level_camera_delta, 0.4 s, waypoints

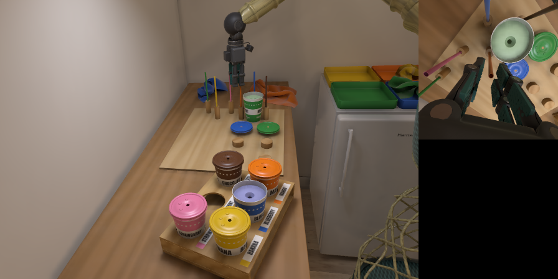R 82 447 1273, 0 100 0, 26 0 -96, 24. Camera 1438, -4 49 87, 100 8 0

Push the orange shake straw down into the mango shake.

R500499501500500500476
